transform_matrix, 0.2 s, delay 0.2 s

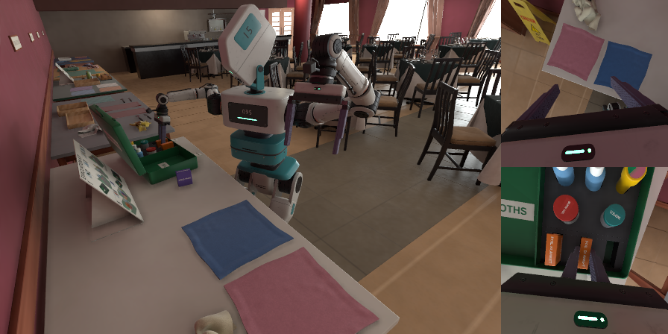R 105 -639 867, 18 -7 -98, -36 -93 1, 23. L 486 400 1188, 31 0 -95, 0 -100 0, 128. Base. Camera 1168 597 1500, -76 -44 -48, -48 87 -3
right matrix: 0.914 -0.364 0.177 0.105 -0.356 -0.931 -0.075 -0.639 0.192 0.005 -0.981 0.867; gripper: 0.023
left matrix: 0.952 0.002 0.305 0.486 0.001 -1.000 0.003 0.400 0.305 -0.002 -0.952 1.188; gripper: 0.128
base: 0.000 0.000 0.000

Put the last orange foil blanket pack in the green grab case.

right matrix: 0.915 -0.364 0.176 0.105 -0.356 -0.931 -0.076 -0.639 0.192 0.007 -0.981 0.866; gripper: 0.033
